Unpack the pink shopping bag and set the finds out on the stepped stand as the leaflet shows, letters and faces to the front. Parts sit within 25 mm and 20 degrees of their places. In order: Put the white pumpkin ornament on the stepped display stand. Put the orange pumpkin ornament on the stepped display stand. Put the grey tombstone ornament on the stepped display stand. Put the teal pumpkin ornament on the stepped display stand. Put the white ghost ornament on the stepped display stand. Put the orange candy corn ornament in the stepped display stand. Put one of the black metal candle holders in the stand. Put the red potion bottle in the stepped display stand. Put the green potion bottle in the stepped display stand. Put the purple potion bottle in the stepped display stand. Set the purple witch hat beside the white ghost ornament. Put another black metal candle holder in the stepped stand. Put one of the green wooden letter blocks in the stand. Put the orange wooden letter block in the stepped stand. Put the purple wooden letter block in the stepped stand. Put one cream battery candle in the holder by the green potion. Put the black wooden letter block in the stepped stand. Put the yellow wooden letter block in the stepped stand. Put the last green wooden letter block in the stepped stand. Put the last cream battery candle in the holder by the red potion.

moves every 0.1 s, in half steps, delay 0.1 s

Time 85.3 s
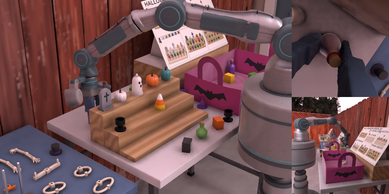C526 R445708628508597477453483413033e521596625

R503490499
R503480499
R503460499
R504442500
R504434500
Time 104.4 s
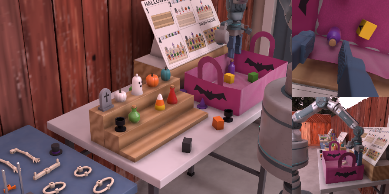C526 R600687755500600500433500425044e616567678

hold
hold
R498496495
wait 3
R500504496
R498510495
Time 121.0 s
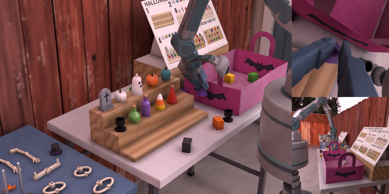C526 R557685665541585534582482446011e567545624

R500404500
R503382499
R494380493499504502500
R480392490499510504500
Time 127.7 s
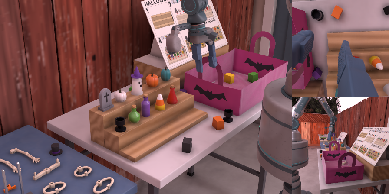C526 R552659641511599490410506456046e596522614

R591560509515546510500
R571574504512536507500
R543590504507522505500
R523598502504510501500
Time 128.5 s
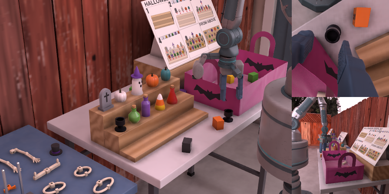C526 R574691643500600499400500495046e587533632

R500518500
R501508498
hold
hold
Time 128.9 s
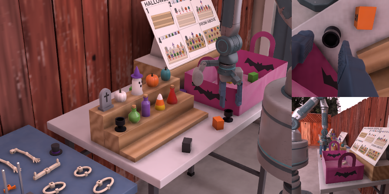C526 R574697643500600500400500495046e583538635

hold
R501498498500500500500
R501500498
R501508498
R500520500
R500530500
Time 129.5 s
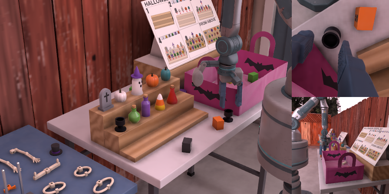C526 R574697643500600500400500495046e583538636

R500534500
R501536498
R503534499
R504526500
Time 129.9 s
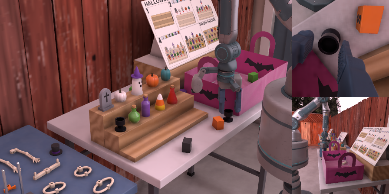C526 R574705643500600500400500495046e577545640

R507516498
R507508498
hold
hold
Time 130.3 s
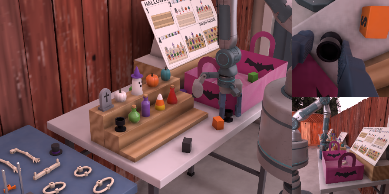C526 R575709643500600500400500495046e575549643

R501498498500500500476
hold
hold
hold
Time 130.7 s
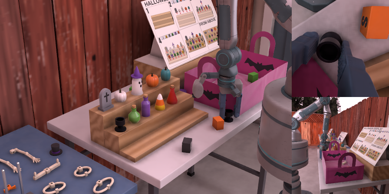C526 R575709643500600500400500495035e575550643

R501496498
R501486498
R501472498
R502452501
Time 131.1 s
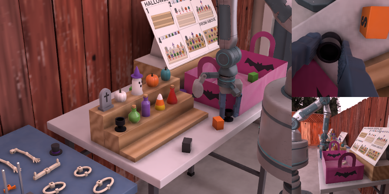C526 R575708643500600500400500495034e576549642

R502438501
R502438501
R501452498
R501472498
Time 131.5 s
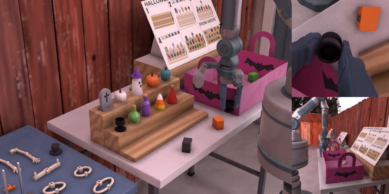C526 R575697643500600500400500495034e583538636

hold
hold
hold
hold
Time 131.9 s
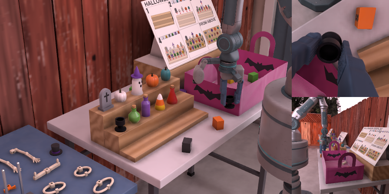C526 R575694643500600500400500495034e585536634

hold
R499498497
hold
hold
hold
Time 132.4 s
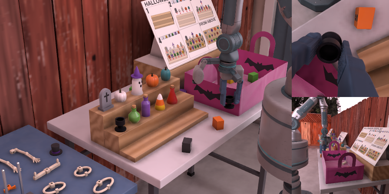C526 R574694643500600500400500495034e585536634

R503486499
R503472499
R503448499
R500428500500498500500
R490408503500492500500
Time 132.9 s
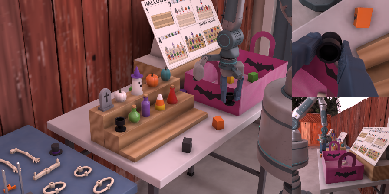C526 R575689643500600500400500495033e589531630

R476398506500486500500
R457396511500478500500
R442404516500472500500
R429424522499464497500
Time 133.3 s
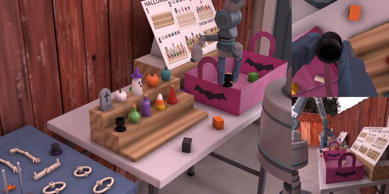C526 R570669645499600501401499485033e603520616

R422448523498460499500
R418486524500458500500
R420520523499460502500
R423552522499462502500
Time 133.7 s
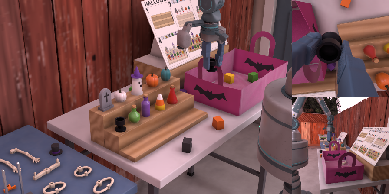C526 R554658650500600500409500459033e602520614

R427572521499464502500
R435580518501466503500
R445578515501470503500
R456568513501476503500
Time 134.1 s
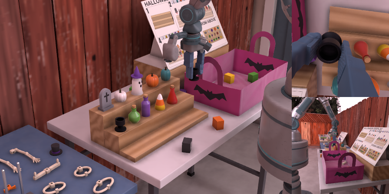C526 R539672654501600499423500436033e585531623

R468558511501482503500
R480548507502490501500
R489540502502494501500
R496528500
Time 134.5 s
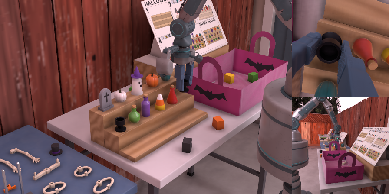C526 R531685657500600500432500426033e575540628

R500518500
R502508501
R503504499
R503506499
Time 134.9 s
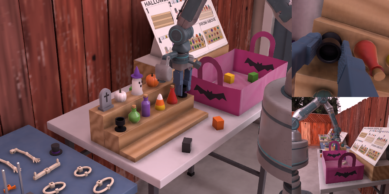C526 R531690657500600500433500425033e572544630

R503510499500500500514
R500508500
hold
hold
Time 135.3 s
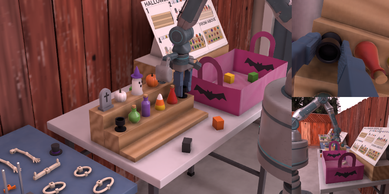C526 R531691657500600500433500425041e571545630

hold
hold
hold
hold
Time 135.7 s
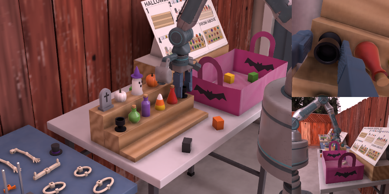C526 R530692657500600500433500425048e571545631

R501486496
R498470495
R498444495
R496424500
R490406509500498500500
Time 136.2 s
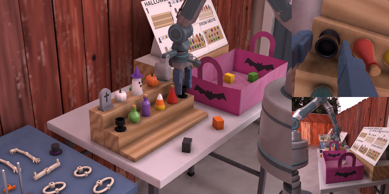C526 R530686656500600500433500425048e573541628

R480400518500496500500
R464408531500494500500
R448424544500490500492
R435452556498488499500
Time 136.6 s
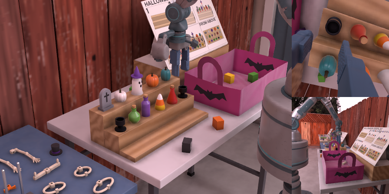C526 R526667660500600501435500424048e581533624

R425476565498486499500
R418500573500484500500
R413514576502484501500
R413522576502484501500
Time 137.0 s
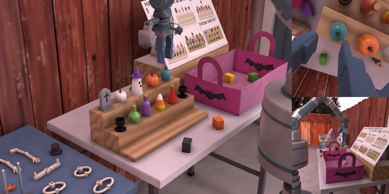C526 R510661673500600500443500417040e575541630

R411526575501484503500
R417528571501484503500
R428526564501486503500
R444520549501490503500
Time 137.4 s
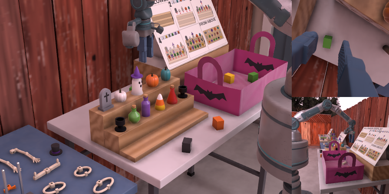C526 R492666689501600499453500412040e563561640

R460514536501492503500
R475506520
R488502508502498501500
R497500501
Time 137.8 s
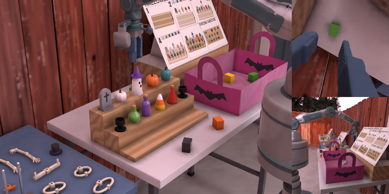C526 R483670697500600499459499409040e557576645

hold
hold
hold
R501506498e497518501
R501518498e497532501
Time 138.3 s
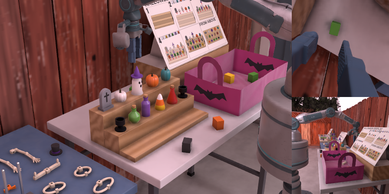C526 R482670698500600500459500409040e556577645

R503536499e497548503
R503548499e497556503
R503546499e497554503
R503536497e497548501
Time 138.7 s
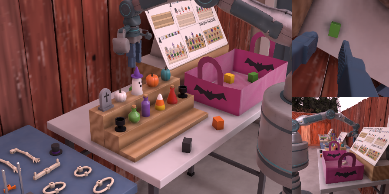C526 R482677698500600500459500409040e556583645

R503534497e497548501
R503534499e497550501
R503536499e497552503
R503536499e497552501
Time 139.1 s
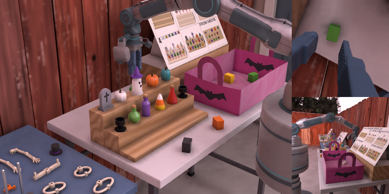C526 R482686698500600500459500409040e556592645

R503540499e497554501
R501540498e497552503
R501534498e497548501
R503522499e500542500
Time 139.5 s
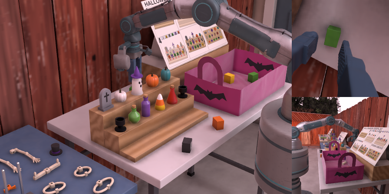C526 R482694698500600500459500409040e556600645

Re500530500
R503498499
hold
hold
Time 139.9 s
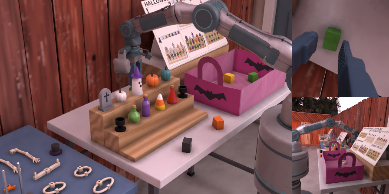C526 R482697698500600500459500409040e556604645

hold
R501510498
R501522498
R501534498
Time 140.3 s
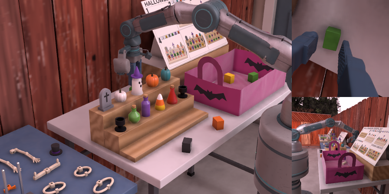C526 R482698698500600500459500409040e556605645

R501538498
R501540498
R501536498
R504528501
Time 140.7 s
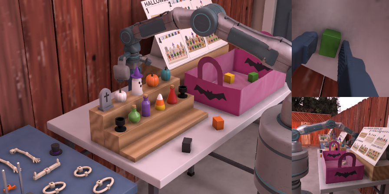C526 R482706698500600500459500409040e555609646

R507516505
R507508505
hold
hold
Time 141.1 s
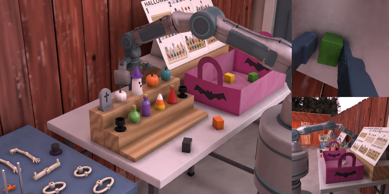C526 R482711698500600500459500409040e555612647

R503496499502498501475
hold
R503498499500500500500
hold
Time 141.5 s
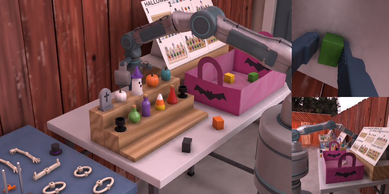C526 R482711698500600500460500408030e555611646

R503496499
R503486497
R503472499
R503450499
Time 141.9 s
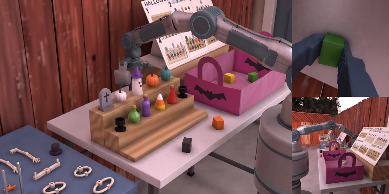C526 R482710698500600500459500409028e555611646

R502436501
R504436500
R504448500
R503468499
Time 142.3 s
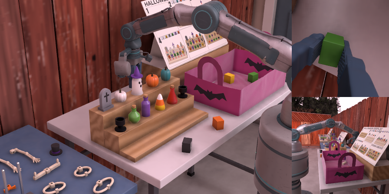C526 R482699699500600500459500409028e556605645

hold
hold
hold
R504500491500504500500
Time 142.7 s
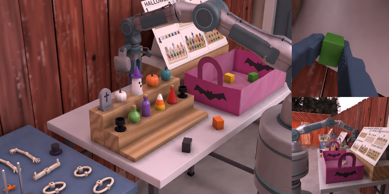C526 R482695699500600500459500409028e557604645

R503504482500510500500
R501510470500518500500
R498516461500524500500
R499522452500528500500
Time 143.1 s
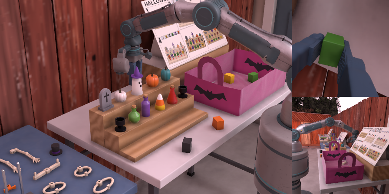C526 R482697696500600500453500412028e557602644

R501526453501530503500
R502526462501524503500
R500528472500516500500
R499528485498508499500
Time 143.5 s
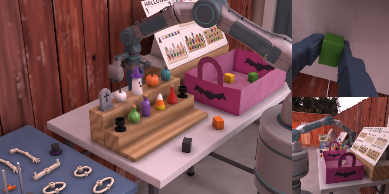C526 R482702687500600501437500423028e556599639

R498526493
R501520498499502502500
R501512498
R503506499
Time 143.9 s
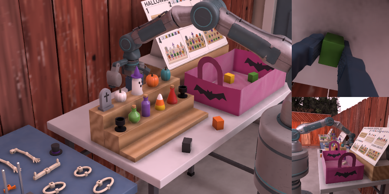C526 R481708685500600500433500425028e554601639

R503502499
R503506499
R503510499500500500514
R503508499500500500512
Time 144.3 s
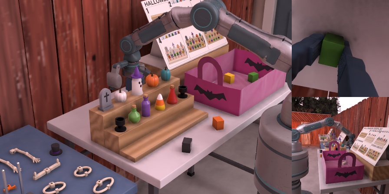C526 R481710685500600500433500426028e554602640

hold
R500502500
hold
hold
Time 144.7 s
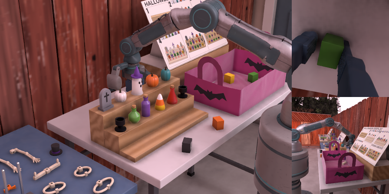C526 R481712685500600500433500426041e554603640

R503496499
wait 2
R501490496
R500482496
R500468496
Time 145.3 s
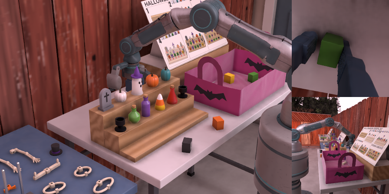C526 R481711684500600500433500426041e554603640

R501460498500500500503
R501452498500500500503
R501452498500500500503
R501462498500500500496
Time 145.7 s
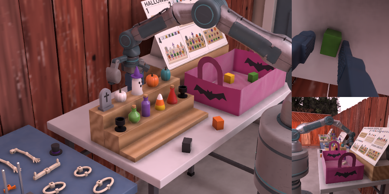C526 R481703684500600500433500426044e555599638

R500474500
R500484500
hold
R503496497
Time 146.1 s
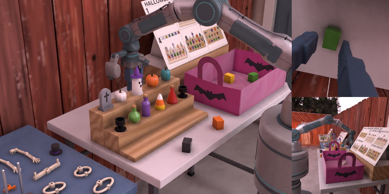C526 R481698684500600500433500426040e556596638

hold
hold
hold
R502506501
R503518499
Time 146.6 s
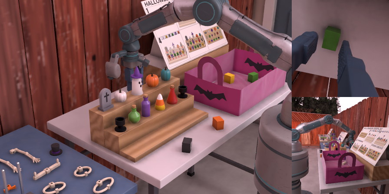C526 R481698684500600500433500426040e556596638

R503530499
R503534499
R501534498
R503532499
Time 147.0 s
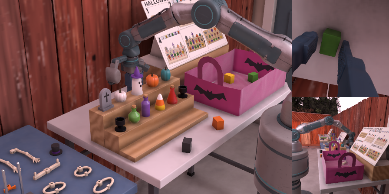C526 R481705684500600500433500426040e555599638

R506526502
R507516505
R507506505
R504500501
